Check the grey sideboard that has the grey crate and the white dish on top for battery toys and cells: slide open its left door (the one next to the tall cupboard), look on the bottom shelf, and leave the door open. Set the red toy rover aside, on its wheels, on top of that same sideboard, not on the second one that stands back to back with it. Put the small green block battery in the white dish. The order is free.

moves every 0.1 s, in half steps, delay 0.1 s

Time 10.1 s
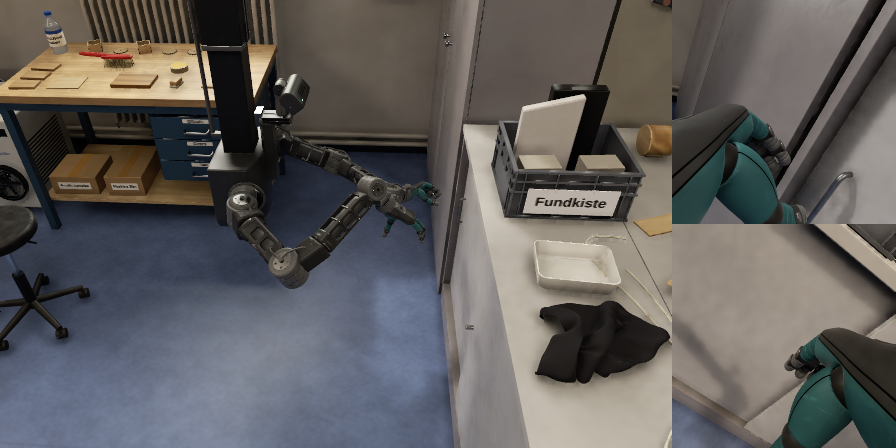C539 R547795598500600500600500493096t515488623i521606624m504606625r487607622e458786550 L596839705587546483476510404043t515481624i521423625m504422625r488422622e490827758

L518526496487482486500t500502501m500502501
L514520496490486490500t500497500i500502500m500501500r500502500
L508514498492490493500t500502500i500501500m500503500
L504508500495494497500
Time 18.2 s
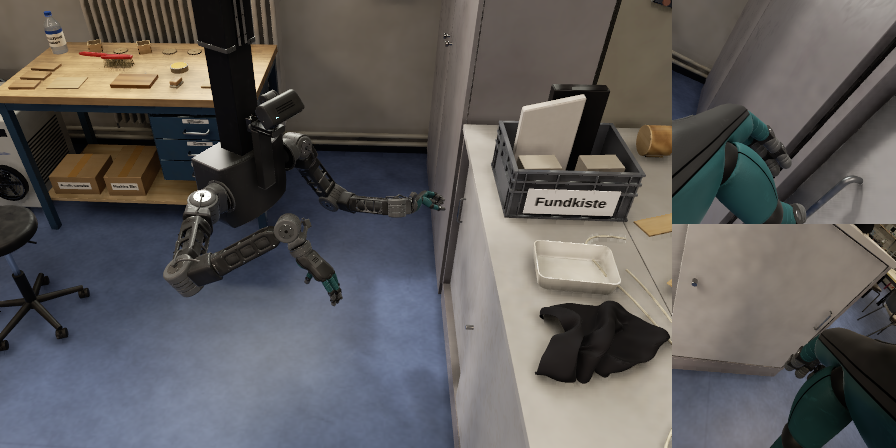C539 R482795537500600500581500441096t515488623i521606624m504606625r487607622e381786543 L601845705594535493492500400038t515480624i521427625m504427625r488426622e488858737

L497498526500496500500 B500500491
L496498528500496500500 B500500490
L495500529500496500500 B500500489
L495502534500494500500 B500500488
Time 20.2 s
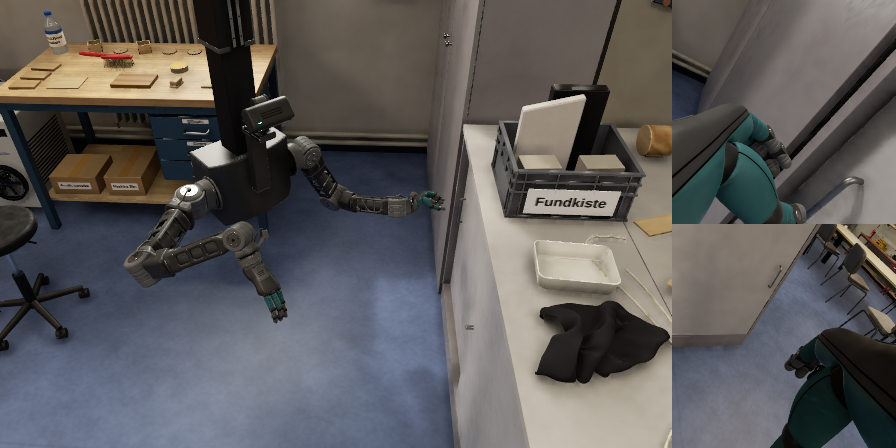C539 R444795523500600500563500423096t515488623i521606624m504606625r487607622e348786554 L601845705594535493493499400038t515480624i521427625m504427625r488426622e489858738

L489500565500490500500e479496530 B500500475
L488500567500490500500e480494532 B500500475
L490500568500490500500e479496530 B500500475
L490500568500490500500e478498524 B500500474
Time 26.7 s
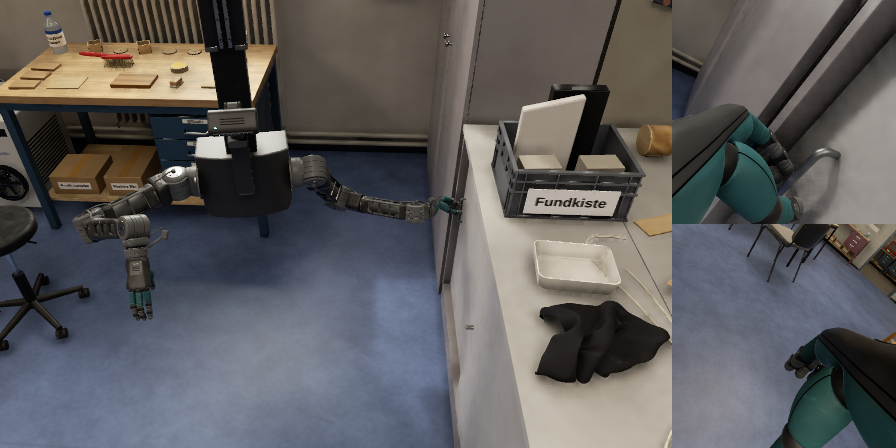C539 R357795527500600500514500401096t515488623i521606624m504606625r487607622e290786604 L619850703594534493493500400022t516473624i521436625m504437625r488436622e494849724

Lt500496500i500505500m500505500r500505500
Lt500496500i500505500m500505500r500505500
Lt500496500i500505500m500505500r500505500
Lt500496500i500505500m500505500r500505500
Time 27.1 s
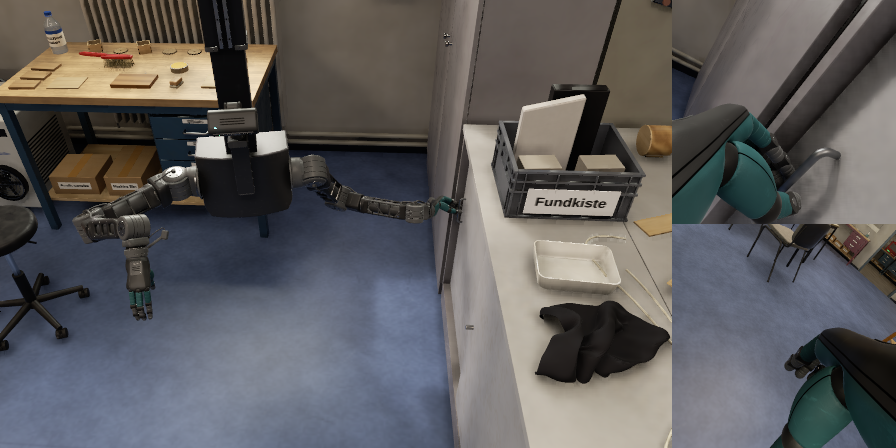C539 R357795527500600500514500401096t515488623i521606624m504606625r487607622e290786604 L619850703594534493493500400010t515468624i521442625m504443625r488443622e494849724

Lt500496500i500505500m500503500r500505500
Lt500495500i500505500m500500499r500504500
Lt500495499i500503499m500503499r500505500
Lt502483493i499509495m500507496
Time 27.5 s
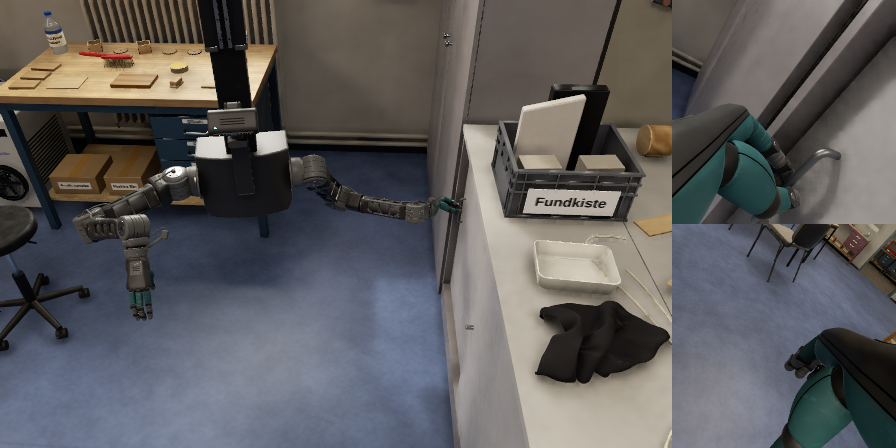C539 R357795527500600500514500401096t515488623i521606624m504606625r487607622e290786604 L618850704594534493493500400004t515465625i521447626m504444626r488448622e494849724

Lt503472487i499516492m500511495r500504498
Lt504469484i499517491m501511494r501506497
Lt504469485i498516492m501511495
L498500499i497515493m501511495
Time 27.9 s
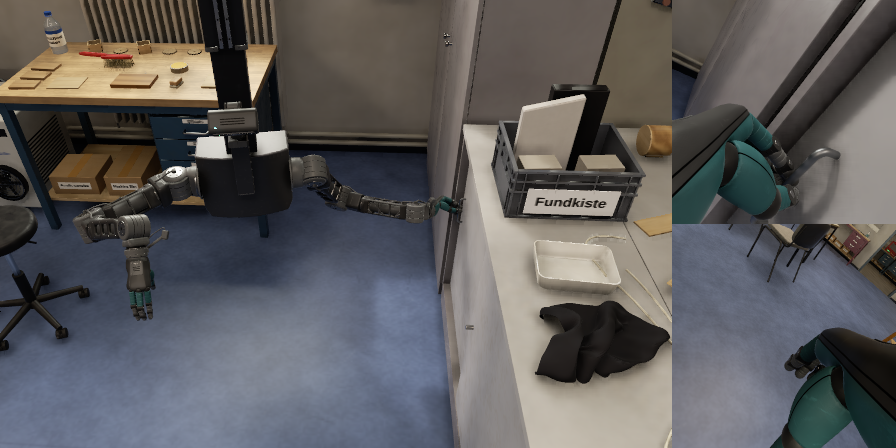C539 R357795527500600500514500401096t515488623i521606624m504606625r487607622e290786604 L619850704594534493493500400000t516463624i522449624m505446625r487449622e494849724

hold
hold
L498498495
L497498489
L496498477
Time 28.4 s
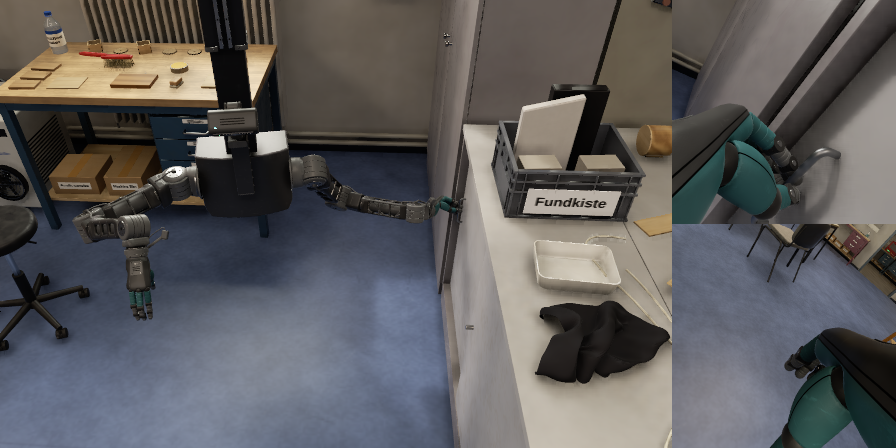C539 R357795527500600500514500401096t515488623i521606624m504606625r487607622e290786604 L619850704594535493493500400000t516463624i526451624m505447625r488450622e494849724

L497500464
L497500452i493515492r501506497
L496500445e514506483
L496500445
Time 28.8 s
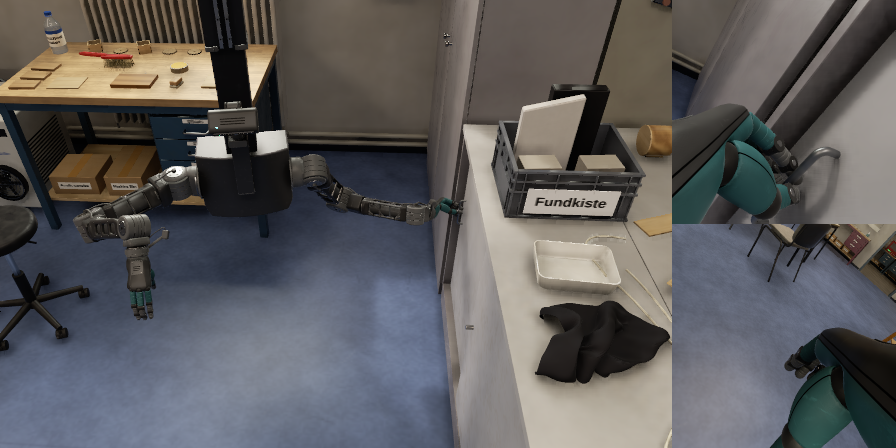C539 R357796528500600500514500401096t515488623i521606624m504606625r487607622e290786604 L619850700594535494493501400000t516462624i525450624m505446626r488449622e495851722

L494502449
L495502451
L493502450
L494500449e513504480
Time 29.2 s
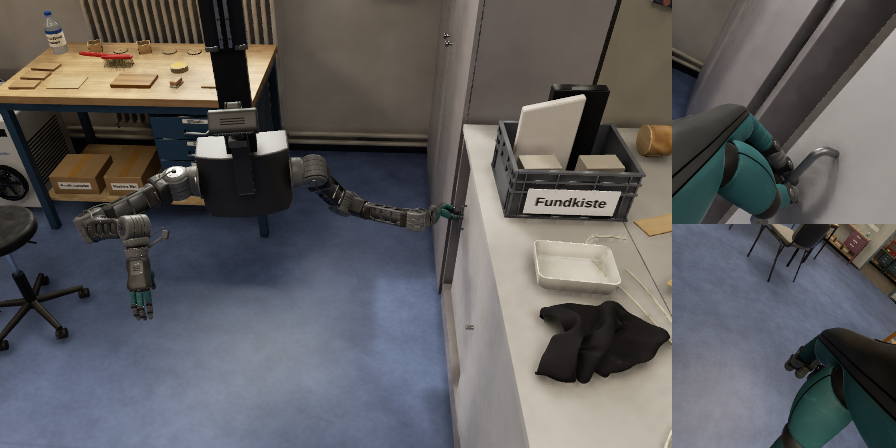C539 R357795527500600500514500401096t515488623i521606624m504606625r487607622e290786604 L618850691594535494493501400000t516462624i522449625m505446626r487449622e498852718

L494500449e515502481
L493502450e513504480
L494502453
L493504455m500512494r501508496
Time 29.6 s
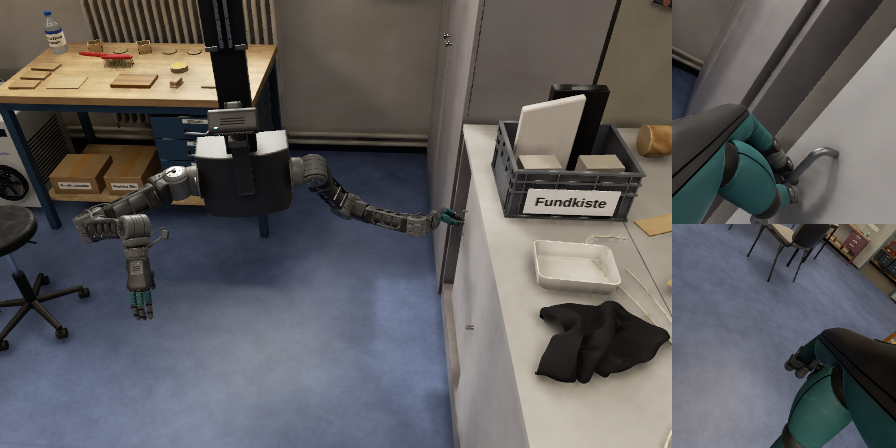C539 R357795527500600500514500401096t515488623i521606624m504606625r487607622e290786605 L617850682594535494493501400000t515462624i522449625m505446626r487449622e501853714

L494504458
L495504468
L496504477
L496504486
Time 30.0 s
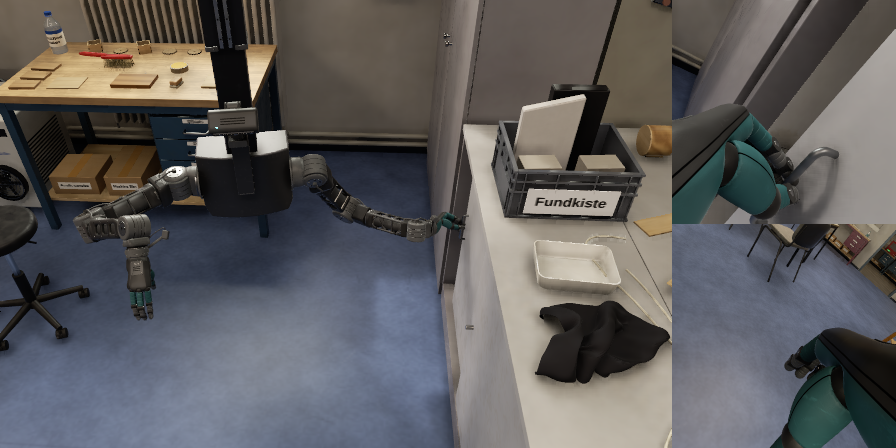C539 R357795527500600500514500401096t515488623i521606624m504606625r487607622e290786605 L617850675594534494493501400000t515462624i522449624m505446626r487449621e503854710

hold
hold
hold
L497504489
L495504479
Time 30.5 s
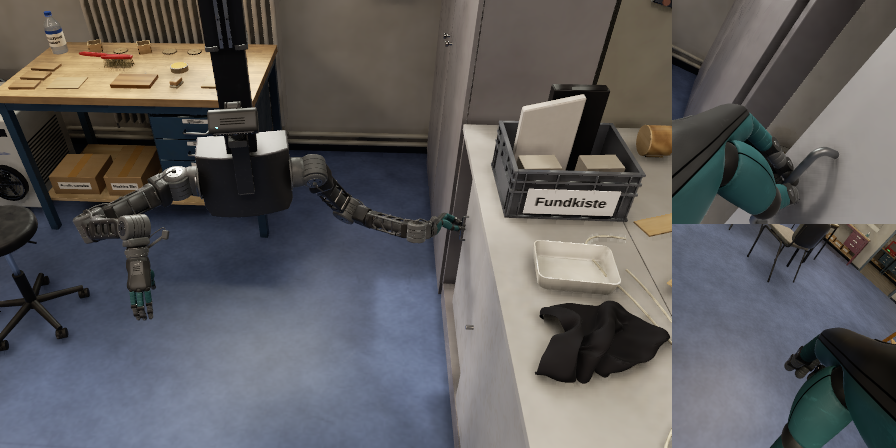C539 R357795527500600500514500401096t515488623i521606624m504606625r487607622e290786605 L617850674594534494493501400000t515462624i522449624m505446626r487449621e503854709

L495504463e510500485
L495504447e516502479
L493504434497504501500e516504470
L489502428e515506465
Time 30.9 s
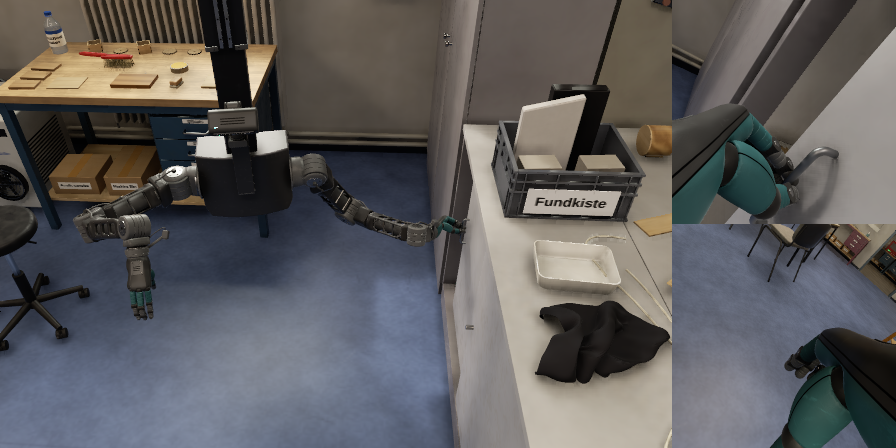C539 R357796528500600500514500401096t515488623i521606624m504606625r487607622e290786604 L616850668594534494493501400000t515462623i522449624m505446626r487449621e505854706

L490502426e514504462
L489502428496502498500r503509496e515504460
L490502426e516504459
L490502426498504499500
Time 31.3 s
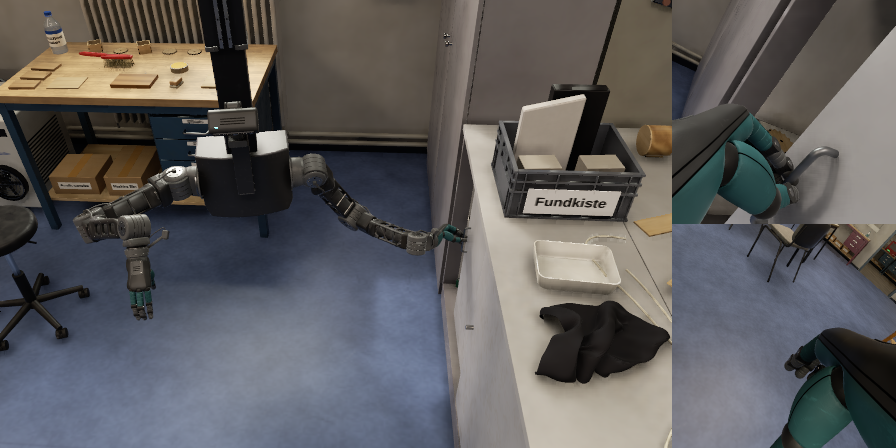C539 R357795527500600500514500401096t515488623i521606624m504606625r487607622e290786604 L615850655594534492491501400000t515462624i522449625m505446626r488449621e509855699

L491500424r501507496
L490500426
L489500428496502498500
L489500430496504498500e512496458
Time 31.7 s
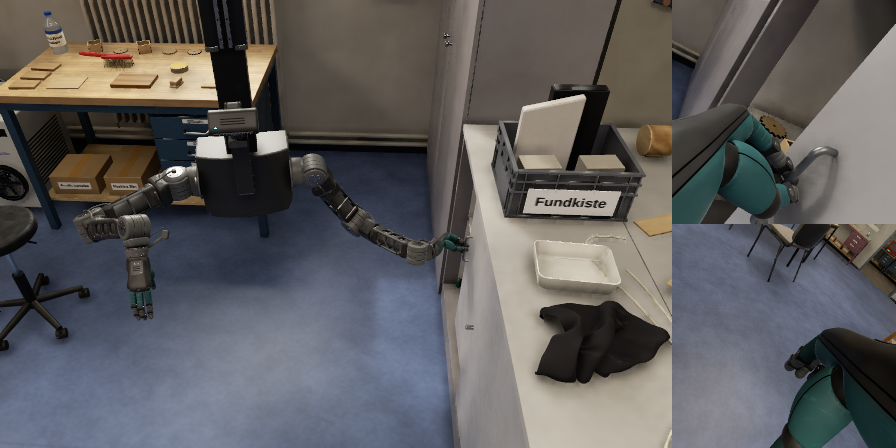C539 R357795527500600500514500401096t515488623i521606624m504606625r487607622e290786604 L614850642593535491490501400000t516461623i522449625m505446626r488448621e512855690

L489500430e513494459
L489500428497504501500e513494452
L490500426e510496448
L490502423t504471486m500513493r500506497e507494447
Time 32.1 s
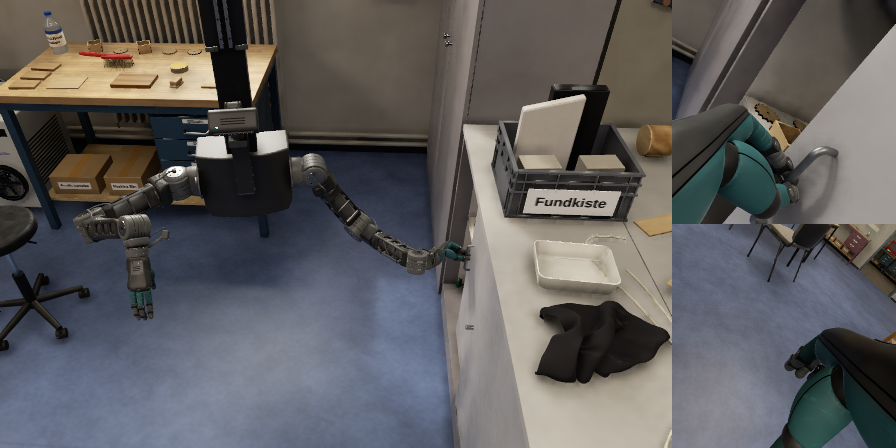C539 R357796528500600500514500401096t515488623i521606624m504606625r487607622e290786604 L613850629593535489488501401000t515461623i522449625m505446626r488448621e514854681

L491502422e508492445
L491502422498504499500
L490500426
L493500430497504501500
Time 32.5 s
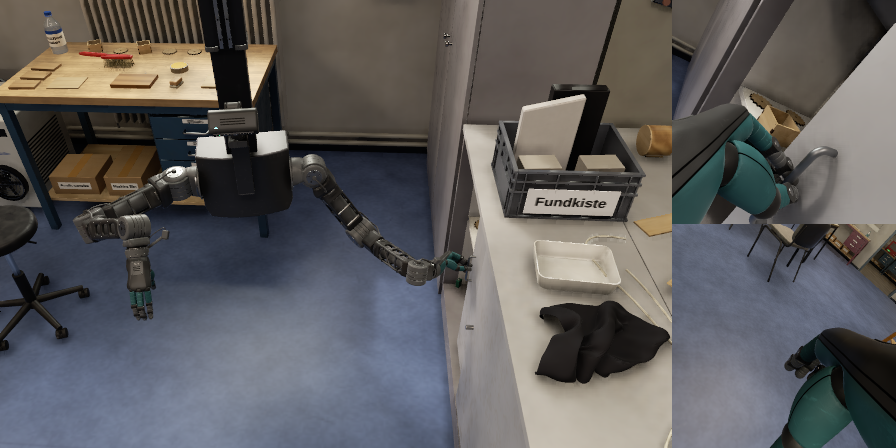C539 R357795527500600500514500401096t515488623i521606624m504606625r487607622e290786604 L612850615593534489487501401000t515461623i522449624m504446626r487448621e516852670

L492502432
L491502429
L491502429498504499500
L491504429
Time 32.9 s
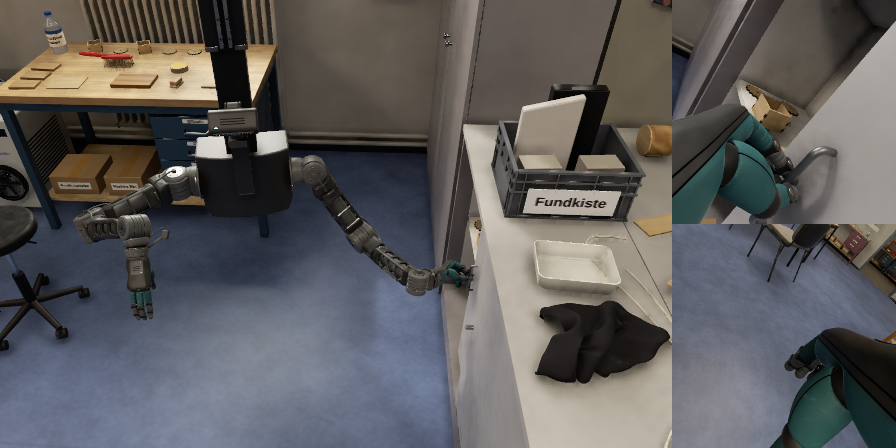C539 R357795527500600500514500401096t515488623i521606624m504606625r487607622e290786604 L611850602593534488486501401000t515461623i522449624m504446626r487448621e516849659

L490506431
L489506428497504501500
L490506426
L492504427
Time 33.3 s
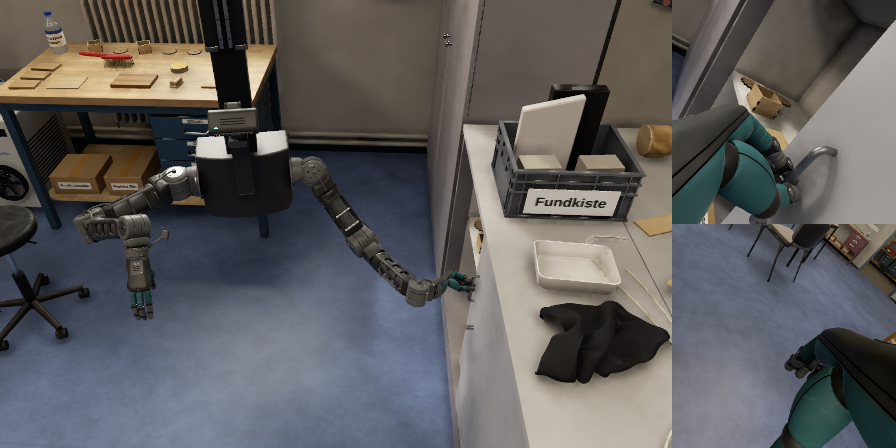C539 R357795527500600500514500401096t515488623i521606624m504606625r487607622e290786604 L610850589593534486485501401000t515461623i522449624m504446626r487448620e516845648

L491504433
L492504443497504501500
L494504458
L495504472i498515493m501513493
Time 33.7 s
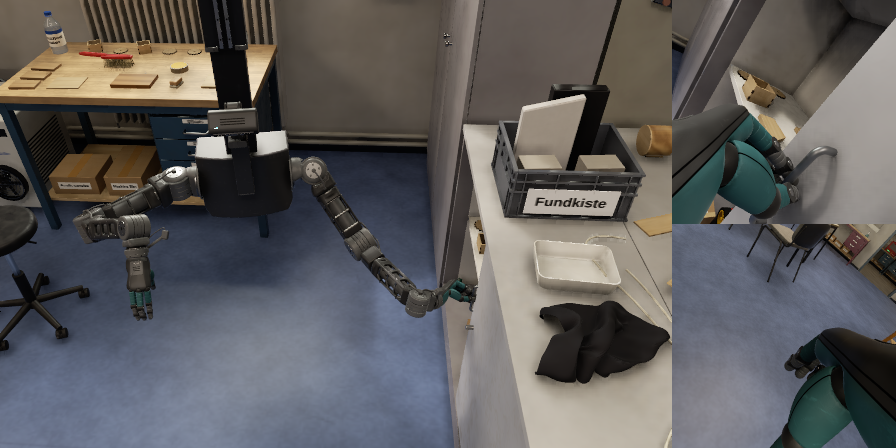C539 R357795527500600500514500401096t515488623i521606624m504606625r487607622e290786604 L609850578593534485483501401000t515461623i522450624m504446626r487448620e515839637

hold
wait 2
L495504493t502485494i500507497m501507496r501503499
L494504490t500499500i501500500m500501500r500501500
Lt500502500i500498500m500498500r500498500
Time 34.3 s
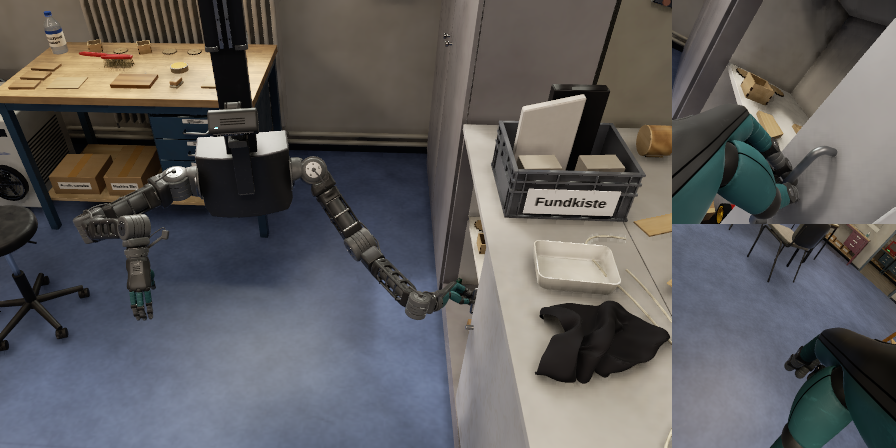C539 R357795527500600500514500401096t515488623i521606624m504606625r487607622e290786604 L609850576593535485483501401000t515462623i521449625m503446626r487448620e514837634

Lt500504500i500497500m500497500r500496500
L497502494t500511500i500487501m500493498r499486501
Lt500516501i500483500m500486499r499479501
L498500499498500499500t500512501i499482499m501486499r501483500
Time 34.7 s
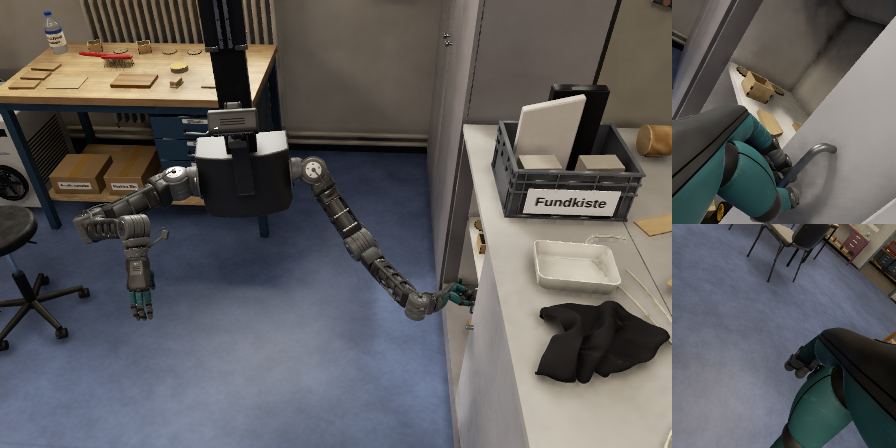C539 R357795527500600500514500401096t515488623i521606624m504606625r487607622e290786604 L609850575592534484483501402010t515466624i521442626m503440626r487442621e514837634

L500500500i500491499m501488499r501492500
Li500498500m501496500r501499500
Lm500500501
Lm500502501
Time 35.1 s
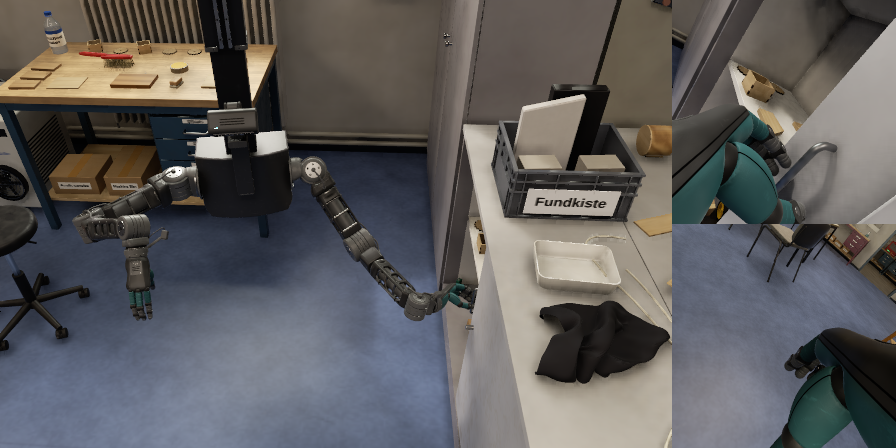C539 R357795527500600500514500401096t515488623i521606624m504606625r487607622e290786604 L609851575593534484483500402037t515478625i521427625m504426625r488426622e514837634

hold
L493500501
L485500503
L469502506
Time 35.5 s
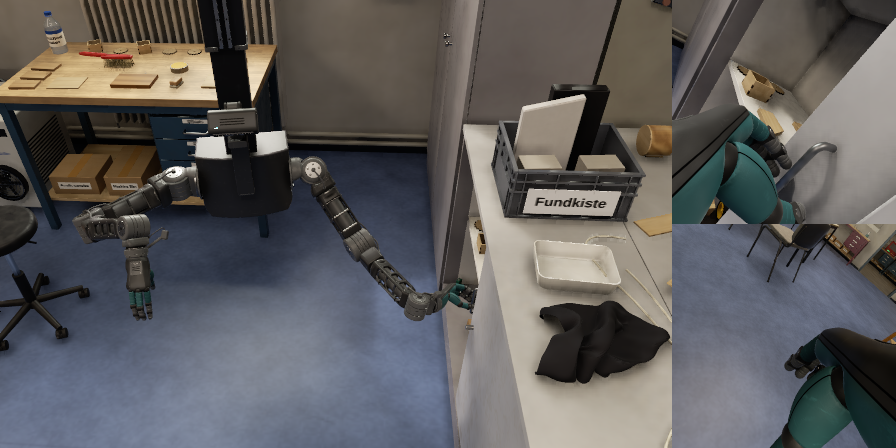C539 R357795527500600500514500401096t515488623i521606624m504606625r487607622e290786604 L608850575593534484483500401036t515478625i521428625m504427626r488427622e514837634

L458502509
L452500508
L453498506
L464498503
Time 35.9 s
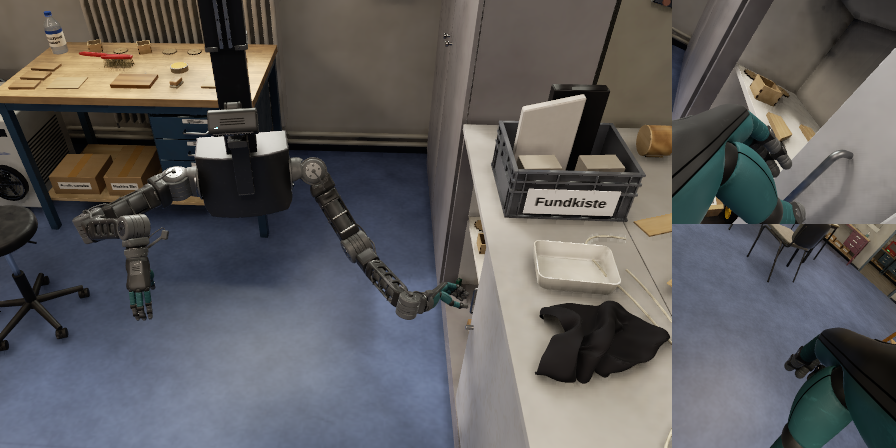C539 R357795527500600500514500401096t515488623i521606624m504606625r487607622e290786604 L600850576593534484483500402036t515478625i521428625m504427626r488427622e511843638

L478500502
L490500501
hold
hold
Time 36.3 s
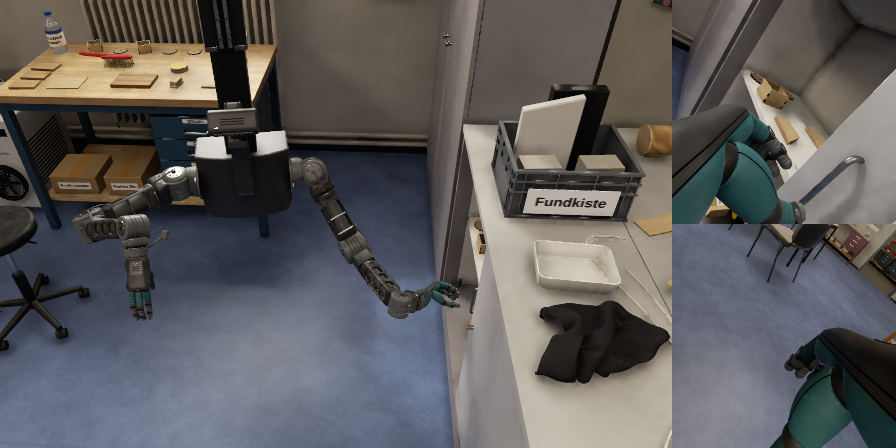C539 R357795527500600500514500401096t515488623i521606624m504606625r487607622e290786604 L595850577593534484483500402036t515478625i521428625m504427626r488427622e508845640

hold
L501506503501502503500t500501500i500499500
L498512508502504505500t500503500i500497500m500497500r500498500
L492522518504506514500
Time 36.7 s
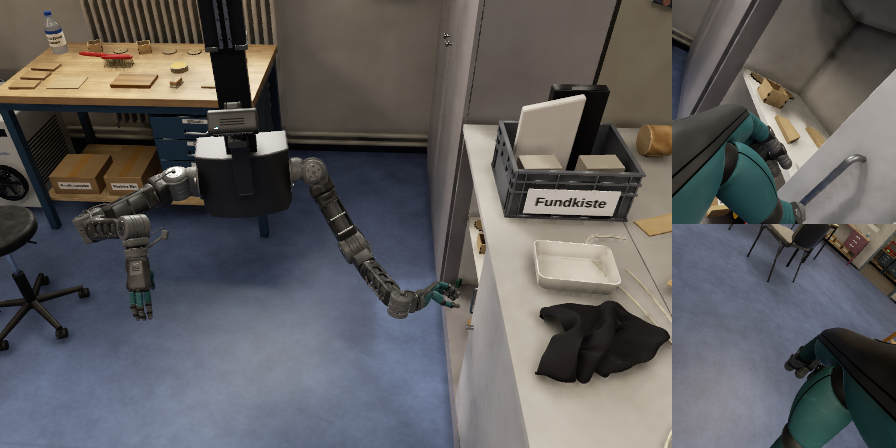C539 R357795527500600500514500401096t515488623i521606624m504606625r487607622e290786604 L595851577592535483482500402037t515479625i521427625m504427626r488427622e508846640

L489530528505510519500t500505500i500496500m500495500r500495500
L488542534508512523500i500497500
L488548539509514525500t500505500i500495500m500496500r500495500
L489548540509516525500m500497500
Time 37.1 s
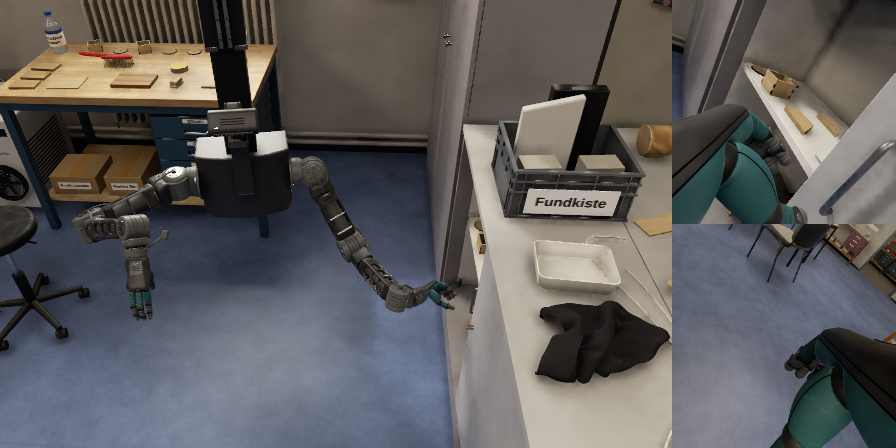C539 R357795527500600500514500401096t515488623i521606624m504606625r487607622e290786604 L592859583585549478475502403046t515484625i521423625m504422626r488422622e507851647

L490548538509516525500t500505500i500495500m500496500r500496500
L491548536510516524500m500496500r500496500
L492546535512518520500t500505500i500496500m500495500r500495500
L491544534513518518500i500497500r500496500
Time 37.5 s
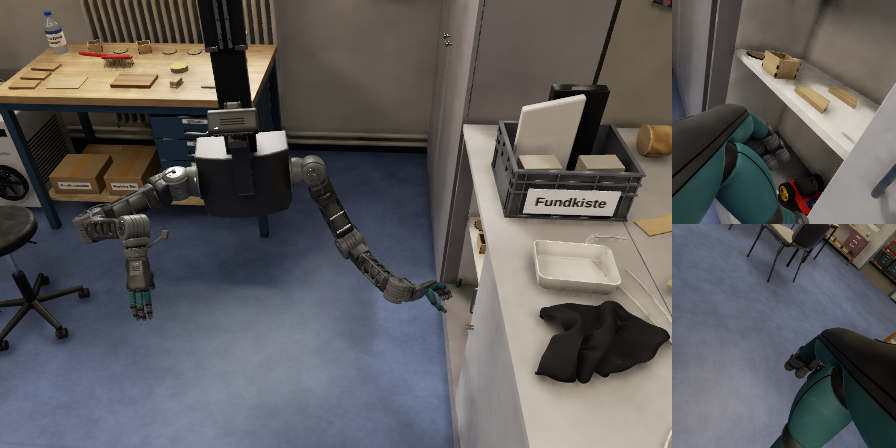C539 R357795527500600500514500401096t515488623i521606624m504606625r487607622e290786604 L590870591572564473463503407056t515489625i521418625m504418626r488417622e505856658

L491544534514520517500t500504500i500496500m500496500r500496500
L492544532516520513500t500503500i500497500
L495544529517522511500t500504500i500496500m500496500r500496500
L496542528518522510500e507500550
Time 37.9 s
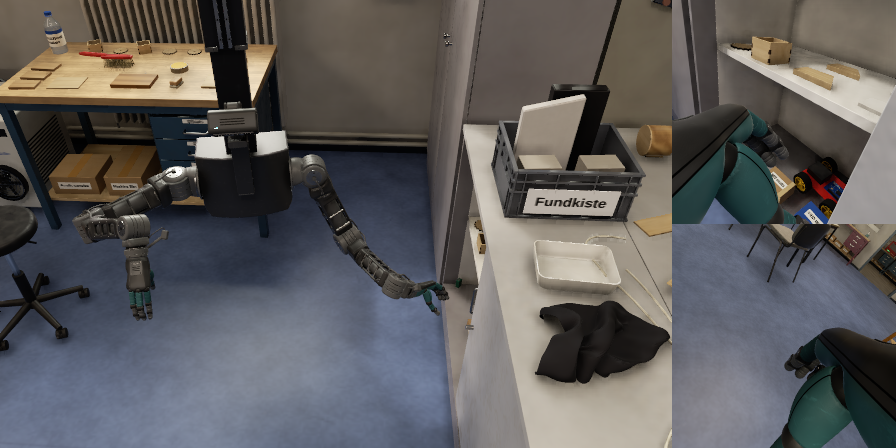C539 R357795527500600500514500401096t515488623i521606624m504606625r487607622e290786604 L587880597560575471449507414065t515493625i521413625m504413626r488413622e504859668

L499538527518524508500t500504500i500496500m500496500r500496500
L500540525518524508500
L500542525518526508500t500504500i500496500m500497500r500497500
L500542525518526505500
